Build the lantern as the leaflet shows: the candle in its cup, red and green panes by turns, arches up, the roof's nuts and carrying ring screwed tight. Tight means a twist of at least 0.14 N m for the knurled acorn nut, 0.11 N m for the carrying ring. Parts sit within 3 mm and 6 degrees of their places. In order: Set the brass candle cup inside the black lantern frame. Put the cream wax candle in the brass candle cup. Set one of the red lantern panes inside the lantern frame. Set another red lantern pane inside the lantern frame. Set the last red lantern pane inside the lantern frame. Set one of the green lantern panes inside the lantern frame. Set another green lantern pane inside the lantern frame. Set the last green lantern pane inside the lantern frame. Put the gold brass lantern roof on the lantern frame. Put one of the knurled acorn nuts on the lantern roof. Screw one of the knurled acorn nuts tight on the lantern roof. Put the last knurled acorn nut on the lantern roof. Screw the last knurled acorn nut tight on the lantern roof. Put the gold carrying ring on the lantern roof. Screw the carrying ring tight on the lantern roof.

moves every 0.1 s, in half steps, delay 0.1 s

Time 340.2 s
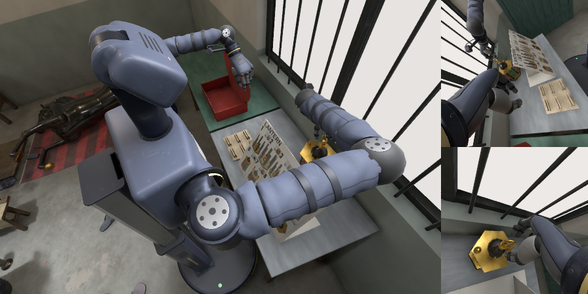C552 R577671382500600500599500488042t515518625i524575625m506576625r490540566l479539560e561600310 L502654450504600494448507585007t516469625i515438626m506456575r490460566l478461560e413610466

hold
Rt500506500i500496500m500496500
Ri500495500
Rt500506500i500495500m500496500
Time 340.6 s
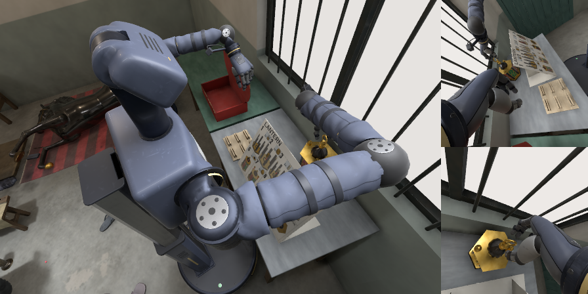C552 R577671383500600500600500491037t515521625i524573625m506574625r490540566l479539560e562599308 L502654451504600494448507585007t516469625i515438626m506456575r490460566l478461560e413610466

Rt500505500i500495500m500496500
Rt500505500i500495500m500496500
Rt500505500i500495500m500496500
Rt500505500i500495500m500496500
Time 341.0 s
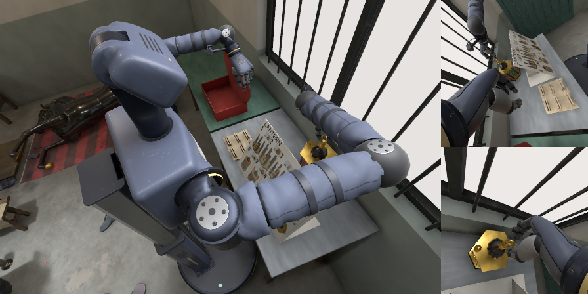C552 R577671382500600500600500491025t515528625i524567625m506568625r490540566l479539560e562599308 L502654450504600494448507585007t516469625i515438626m506456575r490460566l478461560e413610466

Rt500505500i500495500m500496500
Rt500505500i500495500m500496500
Rt500505500i500494500m500496500
Rt500505500i500494500m500496500
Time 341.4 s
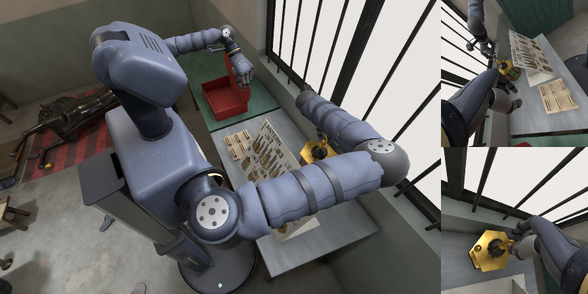C552 R577671382500600500600500491013t515534625i524560626m506563625r490540566l479539560e562599308 L502654450504600494448507585007t516469625i515438626m506456575r490460566l478461560e413610466

Rt500505500i500494500m500496501
Rt500505499i500494499m500495500
Rt500506500i500496500m500495500
R498500499500506500500t500504499i499497499m500498499
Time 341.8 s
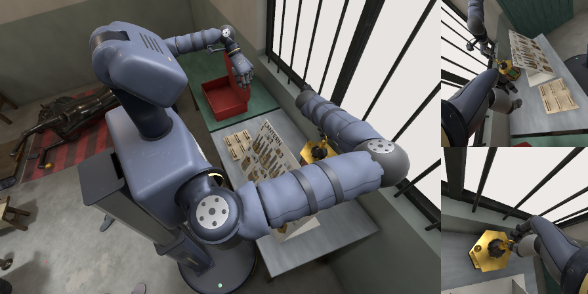C552 R577671382500600500600500491003t515539625i524555626m506559626r490540566l479539560e562599308 L502654450504600494448507585007t516469625i515438626m506456575r490460566l478461560e413610466

R498500499500536500500t501511495i498494497m500495497r500500498l500500498
R498500499500568500500t502519492i497491496m499492495r500500497l501500497
R500498500500584500500t502520492i498491496m499490495
R500498500500588500500r500500497l501501497e476520566
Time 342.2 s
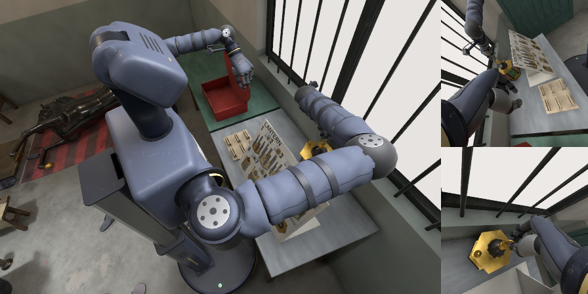C552 R577672382500600500591500459000t515542624i523553625m506558625r490540563l479539557e560601314 L502654450504600494448507585007t516469625i515438626m506456575r490460566l478461560e413610466

R498496499500588500500r500500497
R498496499498582499500t503518492l500500498
R498496499498550499500r500500497l500500498
R499496497t502514494i498494497m500494497
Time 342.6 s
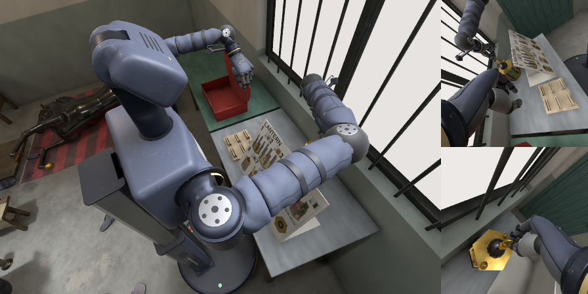C552 R577672382500600500555500417000t515542624i524553625m506558625r490540560l479540555e555607326 L502654451504600494448507585007t516469625i515438626m506456575r490460566l478461560e413610466

R499496497503498499500t500505498i499498499m500498499r500501500l500501500
R502496496502490501500t500499500i500501500m500501500r500500502l500500501
R501496498500488500500t500498500i501502500m500502500
R501498498500482500500t500498500i500503500m500504500
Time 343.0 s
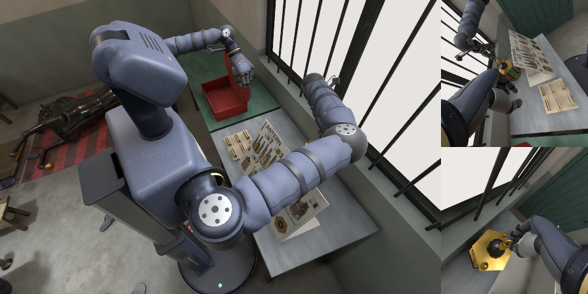C552 R577672382500600500553500415002t515539624i523554625m506558625r490541560l479540554e555607327 L502654450504600494448507585007t516469625i515438626m506456575r490460566l478461560e413610466

R500500500500448500500t500497500i500504500m500505500
R502500501500414500500t500486500i500513500m500512500r500500502l500500502e525468441
R501498498500396500500t500480500i501515500m500517501
R499498497500392500500t500484500i500517500m500512501r500500502
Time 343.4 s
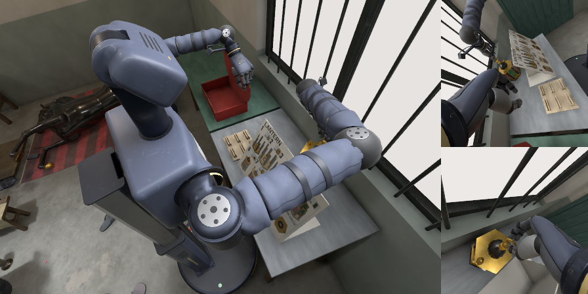C552 R578671383500600499585500447020t515530624i524563625m506568625r490540562l478540556e558604320 L502654451504600494448507585007t516469625i515438626m506456575r490460566l478461560e413610466

R498500499502392501500i500509500m500504500r500500502l500500502e525472410
R498500499502392501500
R498500499500392500500r500500502l500500502
R498500499499394502500r500500502e510492414
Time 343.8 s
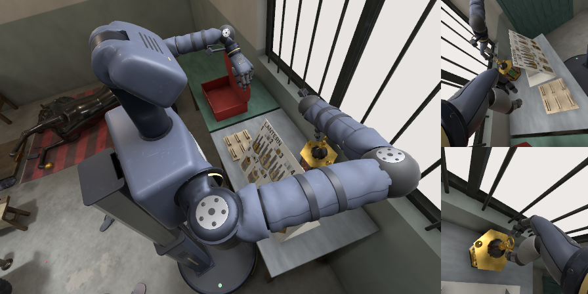C552 R577671382500600499597500524042t515518624i524575625m506576625r490540564l478540558e563598302 L502654450504600494448507585007t516469625i515438626m506456575r490460566l478461560e413610466

R500500500501402503500
R503500499502410501500l501499501e500488443
R503502499502418501500
R502498501502430501500e499492475
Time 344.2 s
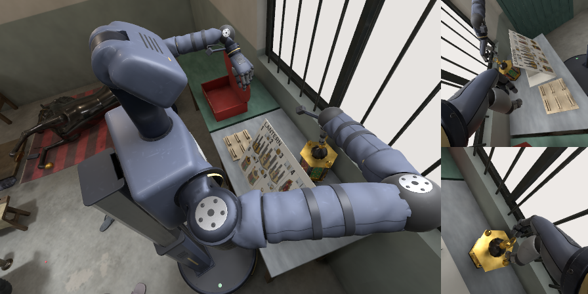C552 R577672382501600499558501582043t515518624i524575625m506576625r491540566l479539559e564597287 L502654450504600494448507585007t516469625i515438626m506456575r490460566l478461560e413610466

R502500501501438503500
R504500500501440503500
R502500501502436501500e504554486
R502500501501434498500e505580494
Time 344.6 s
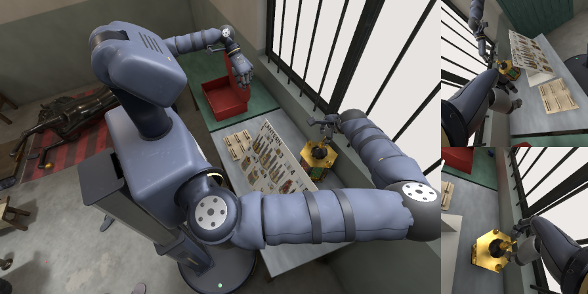C552 R577671383500600499515501599043t515518624i524575625m506576625r491540566l479539560e564598284 L502654450504600494448507585007t516469625i515438626m506456575r490460566l478461560e413610466

R501500498500434500500e501586507
R500500500500422500500e496590531
R500500500500408500500
R498502499502426501500
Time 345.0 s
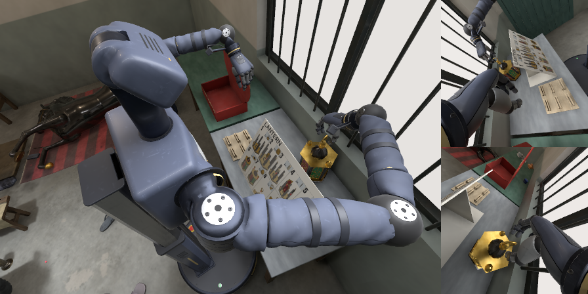C552 R577671382500600499461501592043t515518624i524575625m506576625r491540566l479539560e565615286 L502653450504600494448507585007t516469625i515438626m506456575r490460566l478461560e413610466

R499498502502464501500
hold
Rt500501500
Rt500505500i500496500m500495500
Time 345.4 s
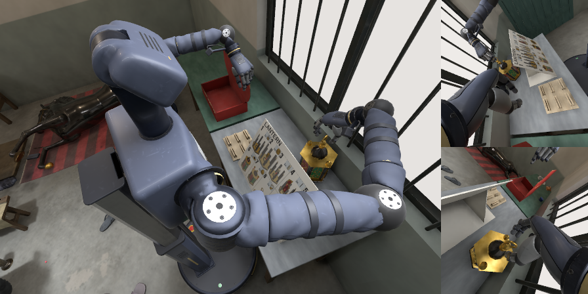C552 R577671383499600500440499580043t515518624i524575625m506576625r491540566l479539560e564619293 L502654451504600494448507585007t516469625i515438626m506456575r490460566l478461560e413610466

hold
Rt500505500i500496500m500495500
Rt500504500i500496500m500495500
Rt500504500i500496500m500496500
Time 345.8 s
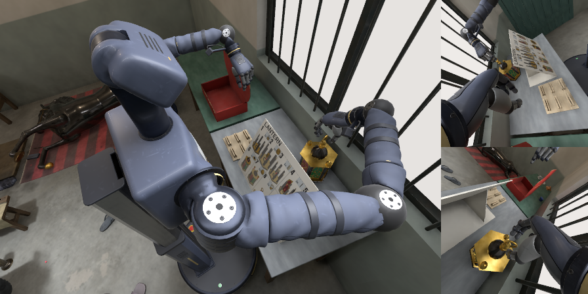C552 R577671383500600500440500580032t515523624i524571625m506570625r491540566l479539560e564619293 L502654450504600494448507585007t516469625i515438626m506456575r490460566l478461560e413610466

Rt500504500i500496500m500495500
Rt500504500i500496500m500495500
Rt500505500i500496500m500495500
Rt500505500i500496500m500495500
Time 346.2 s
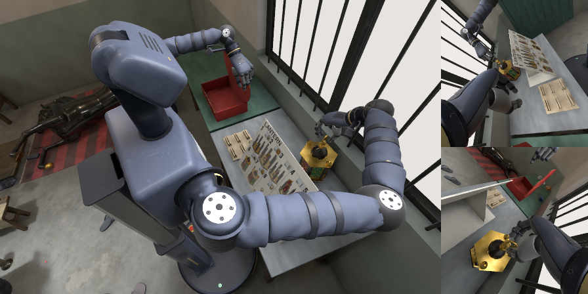C552 R577671383500600500440500580023t515527624i524567625m506565625r491540566l479539560e564619293 L502654450504600494448507585007t516469625i515438626m506456575r490460566l478461560e413610466

Rt500504500i500496500m500495500
Rt500505500i500496500m500495500
Rt500505500i500496500m500495500
Rt500505500i500496500m500495500
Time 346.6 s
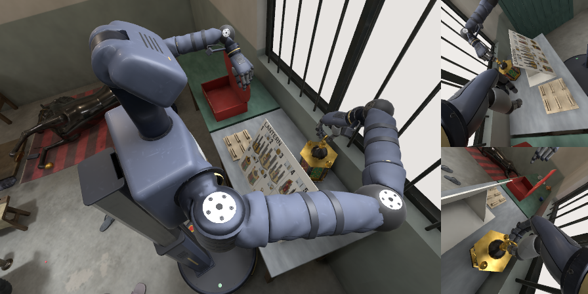C552 R577671383500600500440500580010t515534625i524561625m506558625r491540566l479539560e564619293 L502654450504600494448507585007t516469625i515438626m506456575r490460566l478461560e413610466

Rt500505500i500496500m500495500
Rt500505500i500496500m500499500
Ri500495500m500501499
R501500498500524500500t500500499i500495500m500501499
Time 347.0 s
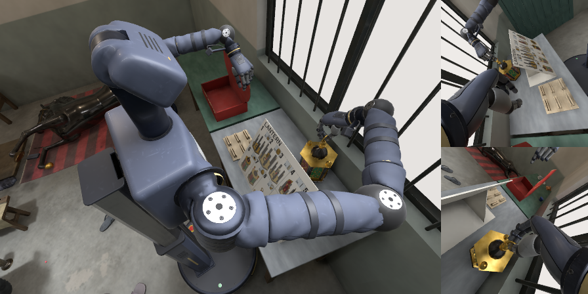C552 R577671383500600500440500580002t515538625i524556625m506555626r491540566l479539560e564619293 L502654450504600494448507585007t516469625i515438626m506456575r490460566l478461560e413610466

R503500499498562499500t500503499i499499500m500498499
R501500498500584500500t501511497i499497499m500494498r500500499l500500499e504472435
R501500498501584498500t502519494i498495497m499489496r500500497l500500497
R501500498501576498500t502522491i498491496m499487494
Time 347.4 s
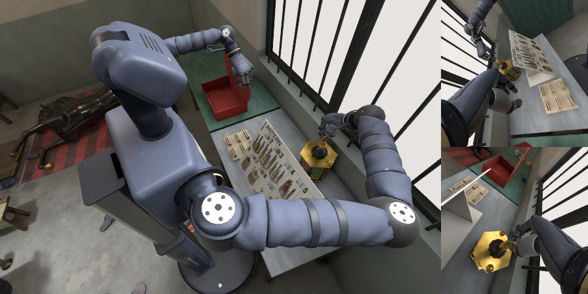C552 R577672383500600499480501598000t515541624i524555626m507556626r491540565l479539559e564616285 L502654450504600494448507585007t516469625i515438626m506456575r490460566l478461560e413610466

R502500501502572501500t502519492r500500497l501500497e500460480
R500498500500572500500i498489495r499500497l501501497
R500498500500570500500
R500498500500572500500r500500497l500500498
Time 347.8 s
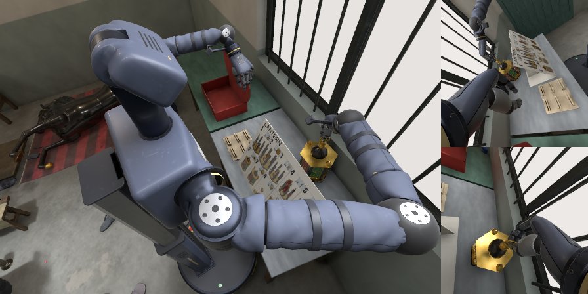C552 R577672383500600499533501595000t515542624i524555625m508555625r490540561l479540555e565609281 L502654451504600494448507585007t516469625i515438626m506456575r490460566l478461560e413610466

R501498498500582500500i497490496r500501497l500500498e503492530
R501498498500592500500
R501496498500600500500
R499496497498608499500r500501498l500501499
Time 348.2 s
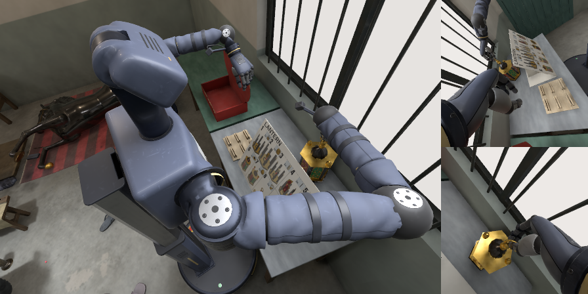C552 R577672383499600500576500565000t515542624i524555625m508555625r490541558l479540553e565608287 L502654451504600494448507585007t516469625i515438626m506456575r490460566l478461560e413610466

R499496497498612499500t503517493i498490496e489504599
R500496496498612499500t502513495i499492497m498491495l500501499
R500496496498612499500r499501499l500501499
R498496495498612499500e471504595
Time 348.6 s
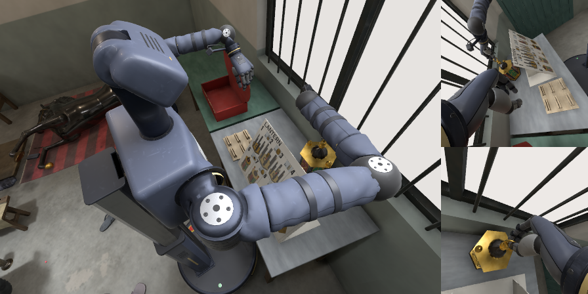C552 R578672383500600500598500481000t516542624i524555625m507555625r490542556l478541552e563610305 L502654451504600494448507585007t516469625i515438626m506456575r490460566l478461560e413610466

R498496495498610499500t502516494i498492497m498490495r500502499e466480595
R496496494498610499500t502518493i498491497m498489495e464470587
R495496496500580500500t502519492i498490496r500501500e472478560
R495496496499534502500t501518493i498491496m500491495
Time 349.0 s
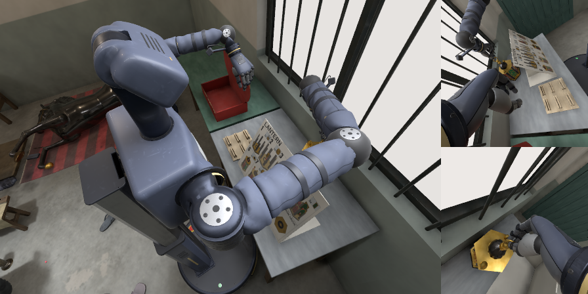C552 R578672383501600500555499416000t516541624i524555625m506554625r490543556l478542551e556609325 L502654451504600494448507585007t516469625i515438626m506456575r490460566l478461560e413610466

R495496496501504503500t500508498i499496499m500496498
R495496496501494503500t500499500i499500500m500500499
R495496496500492500500t500499500i500502500m499502500
R496498498t500498500i500503500m500503500
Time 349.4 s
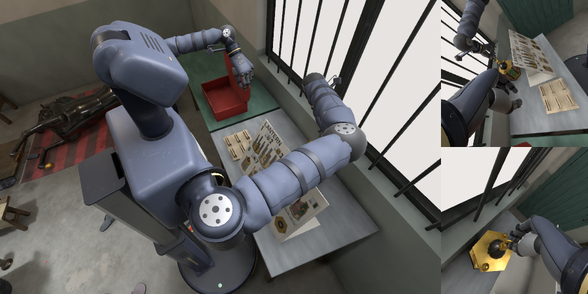C552 R578672382500600500550500413001t516539625i524555625m506555626r490543556l478542551e554607328 L502654450504600494449507585007t516469625i515438626m506456575r490460566l478461560e413610466

Rt499498499i500504500m500504500
Rt499490499i500509500m500509500r500499502l500499501
Rt499482499i500516500m500516500r500497504l501498505
Rt499485500i500513500r500496505l500499504
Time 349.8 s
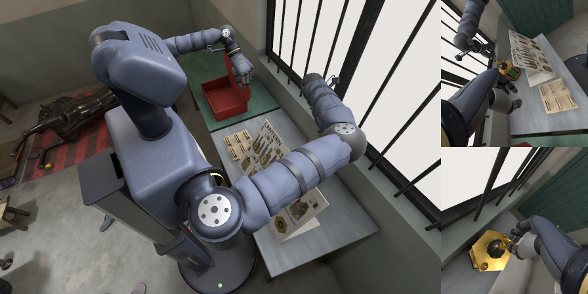C552 R577671382501600499552499414015t516532624i524563625m506563625r490543557l478541552e555607327 L502654450504600494448507585007t516469625i515438626m506456575r490460566l478461560e413610466

Rr500499506l500499503
R502500501r500500504l500500502
Rr500501503
Rr500500502l501500502
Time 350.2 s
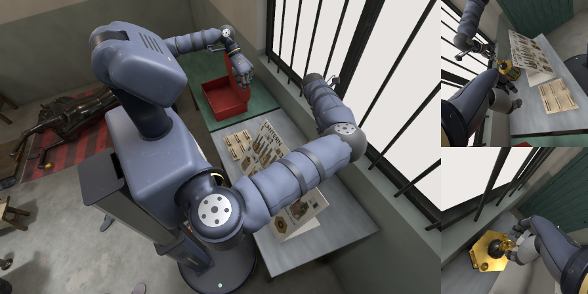C552 R578671382500600500552499414038t515520624i524573625m506574625r490540563l478540556e555607327 L502654450504600494448507585007t516469625i515438626m506456575r490460566l478461560e413610466

Rr500500502
Rl500500502
R500500500502488501500t500499500i500501500m500501500r500500501
R500500500502448501500l500500501
R502498501500412500500e526466446
